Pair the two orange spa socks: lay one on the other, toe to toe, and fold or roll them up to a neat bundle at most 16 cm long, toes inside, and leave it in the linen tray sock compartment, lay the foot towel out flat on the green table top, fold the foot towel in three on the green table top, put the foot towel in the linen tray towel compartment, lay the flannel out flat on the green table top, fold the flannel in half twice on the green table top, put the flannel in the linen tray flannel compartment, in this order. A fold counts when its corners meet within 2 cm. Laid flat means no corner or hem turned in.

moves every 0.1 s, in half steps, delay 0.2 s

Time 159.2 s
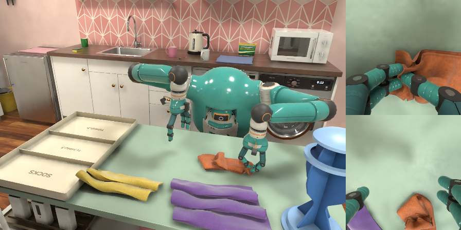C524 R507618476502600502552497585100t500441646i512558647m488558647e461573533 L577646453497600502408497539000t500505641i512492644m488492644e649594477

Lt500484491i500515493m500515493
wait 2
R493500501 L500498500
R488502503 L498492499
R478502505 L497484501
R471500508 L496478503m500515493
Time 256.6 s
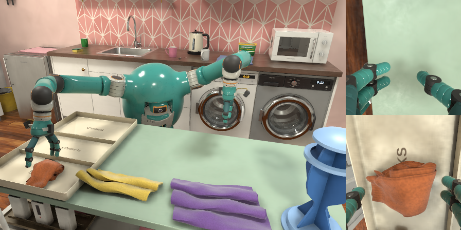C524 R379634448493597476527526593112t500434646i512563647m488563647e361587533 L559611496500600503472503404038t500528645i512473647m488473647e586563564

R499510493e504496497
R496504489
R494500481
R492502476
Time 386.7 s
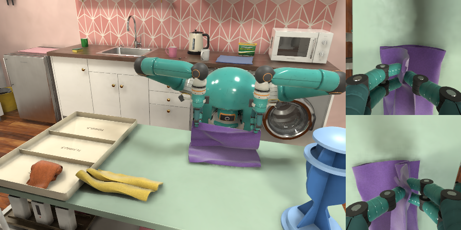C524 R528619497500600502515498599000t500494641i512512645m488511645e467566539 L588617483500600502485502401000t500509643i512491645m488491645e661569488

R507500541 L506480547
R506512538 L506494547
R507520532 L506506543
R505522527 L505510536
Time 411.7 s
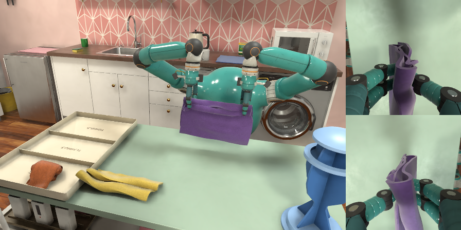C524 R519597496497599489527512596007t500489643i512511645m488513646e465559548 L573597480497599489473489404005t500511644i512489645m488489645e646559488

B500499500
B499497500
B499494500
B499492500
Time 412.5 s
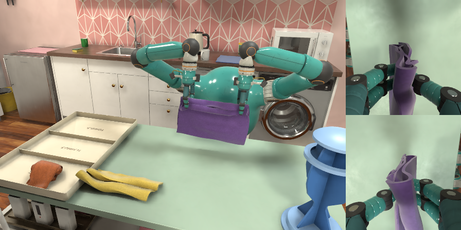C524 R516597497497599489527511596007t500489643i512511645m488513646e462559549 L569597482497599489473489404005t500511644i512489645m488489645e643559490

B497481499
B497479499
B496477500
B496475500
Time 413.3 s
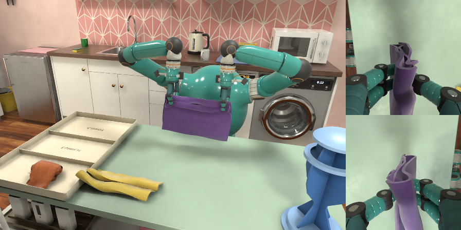C524 R498597506497599489527511596007t500489643i512511645m488513646e445559557 L552597490497599489473489404005t500511644i512489645m488489645e627559497

B495467500
B494466500
B494464499
B494463499
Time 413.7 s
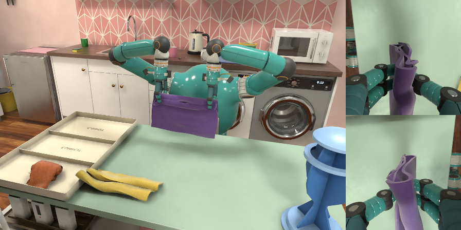C524 R485597512497599489527511596007t500489643i512511645m488513646e433559563 L539597496497599489473489404005t500511644i512489645m488489645e614559503

B494463499
B494462500
B494461500
B493460500
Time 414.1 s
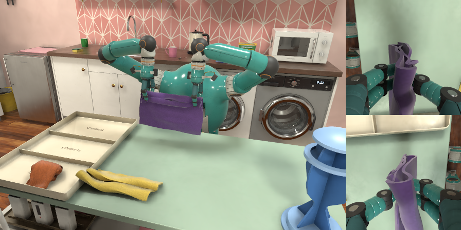C524 R470597519497599489527511596007t500489643i512511645m488513646e418559570 L524597503497599489473489404005t500511644i512489645m488489645e599559510

B493460499
B493460499
B494460499
B494460500
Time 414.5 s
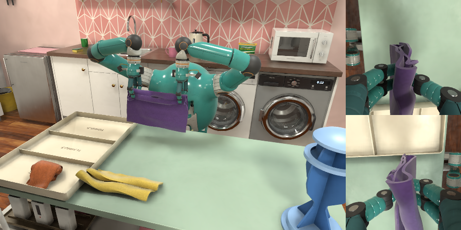C524 R454597526497599489527512595007t500489643i512511645m488513646e402559578 L507597511497599489473489405005t500511644i512489645m488489645e583559517

B493460500
B493460500
B493460499
B494461499
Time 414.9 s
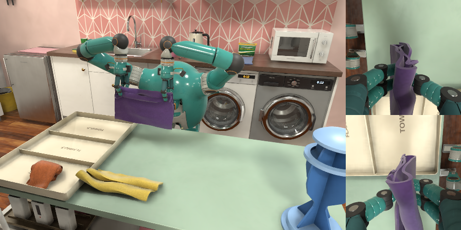C524 R438597534497599489528511595007t500489643i512511645m488513646e386559585 L491597518497599489472489405005t500511644i512489645m488489645e567559524

B494461499
B494462500
B494463500
B494465500
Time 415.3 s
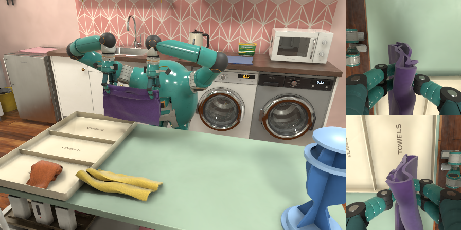C524 R422597541497599489528511595007t500489643i512511645m488513646e370559593 L475597525497599489472489405005t500511644i512489645m488489645e551559532

B494466499
B494467499
B495468500
B495470500
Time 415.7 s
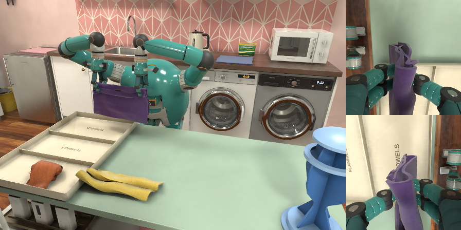C524 R408597548497599489528511595007t500489643i512511645m488513646e356559600 L462597532497599489472489405005t500511644i512489645m488489645e537559538

B495472500
B496473499
B496475499
B496477500
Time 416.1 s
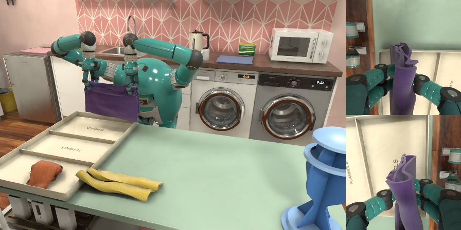C524 R396597554497599489528511595007t500489643i512511645m488513646e344559606 L450597538497599489472489405005t500511644i512489645m488489645e525559544

B497479500
B497481500
B497483500
B497485500
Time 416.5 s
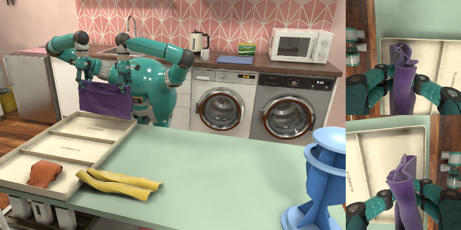C524 R387597558497599489528512595007t500489643i512511645m488513646e335559610 L441597542497599489472489405005t500511644i512489645m488489645e515559548

B498487500
B499490500
B499493500
B499495499
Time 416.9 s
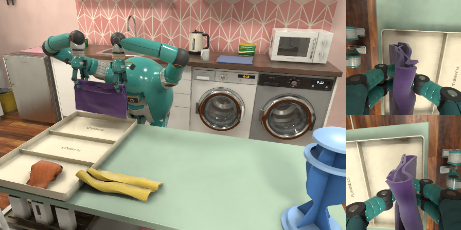C524 R381597561497599489528512595007t500489643i512511645m488513646e328559613 L435597545497599489472489405005t500511644i512489645m488489645e509559552

B499497500
hold
hold
hold
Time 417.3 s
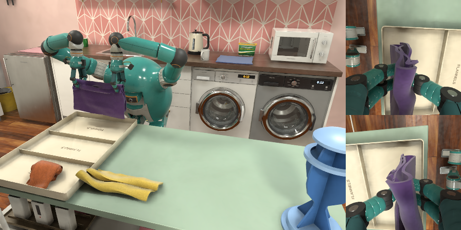C524 R380597562497599489528512595007t500489643i512511645m488513646e326559615 L433597546497599489472489405005t500511644i512489645m488489645e507559552

hold
hold
hold
hold
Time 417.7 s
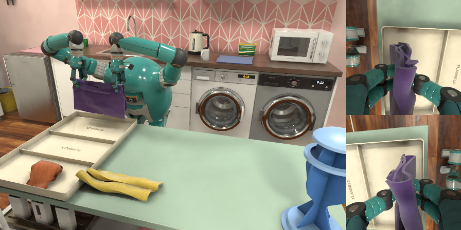C524 R380597562497599489528512595007t500489643i512511645m488513646e326559615 L433597546497599489472489405005t500511644i512489645m488489645e507559553

hold
hold
R501502503 L501502503
R503504504 L501506503
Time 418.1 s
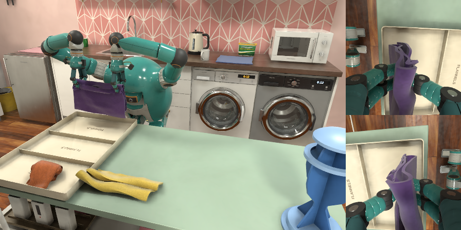C524 R380597562497599489528512595007t500489643i512511645m488513646e326559615 L433597546497599489472489405005t500511644i512489645m488489645e507559553

R502508505 L502510505
R502510505 L504512506
R502514505 L504512506
R502516505 L504514506
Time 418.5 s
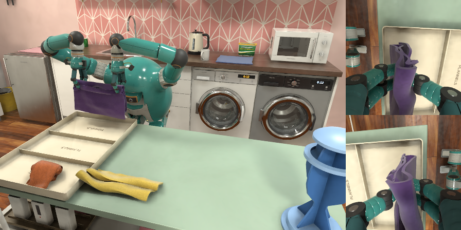C524 R380598563497599489528511595007t500489643i512511645m488513646e326559615 L433599547497599489472489405005t500511644i512489645m488489645e507560552

R502518505 L504518506
R502520505 L504522506
R503524504 L505524504
R503526504 L503526504
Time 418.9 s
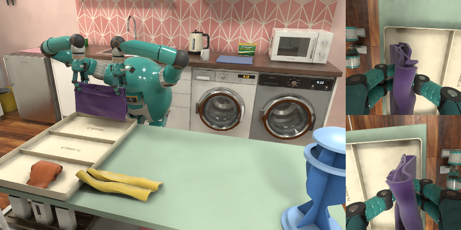C524 R381602564497599489528512595007t500489643i512511645m488513646e325560615 L434602548496599489472489405005t500511644i512489645m488489645e509561552

R504530502 L504530502
R503532499 L503530499
R501532498 L501530498
R497530496 L500530496
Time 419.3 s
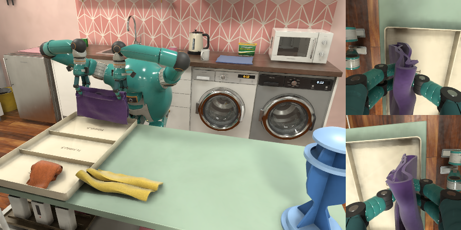C524 R381608564497599489528512595007t500489643i512511645m488513646e324562615 L435609549497599489472489405005t500511644i512489645m488489645e510563551

R497528492 L499530493
R496528489 L496528489
R497530488 L496530489
R496532489e500506496 L498530490
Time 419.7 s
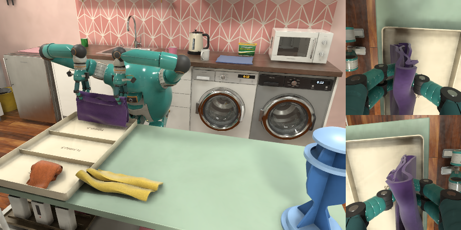C524 R381615563497599489528511595007t500489643i512511645m488513646e323565614 L435615547497599489472489405005t500511644i512489645m488489645e511566550

R496530489503500499500 L497530492503500499500
R497528488504500497500 L496528489505500498500
R495528487505500498500 L496526485505500498500e494510495
R494526484507500499500 L494526481505500498500
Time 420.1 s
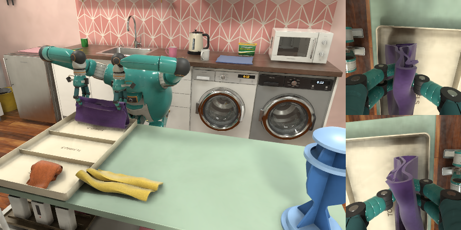C524 R380621561497600490528510596007t500489643i512511645m488513646e323567612 L434622545497600491472490404005t500511644i512489645m488489645e510569548

R494522481507500499500 L494524481507500499500
R493522479506500496500 L494524479507500499500
R492522476506502496500 L494522477507500499500
R490520475507500499500 L494522477506500496500
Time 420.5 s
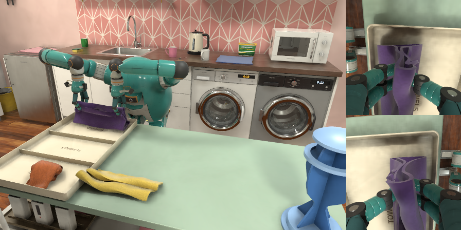C524 R379627557498600496528505596007t500489643i512511645m488513646e324570609 L433627541498600496472495404005t500511644i512489645m488489645e508572546

R492518476507500499500 L494520475506500496500
R491518478506500496500 L493520474507500499500i500516493
R492518476506500496500 L491518473507500499500
R491516473505500498500 L491516473506500496500
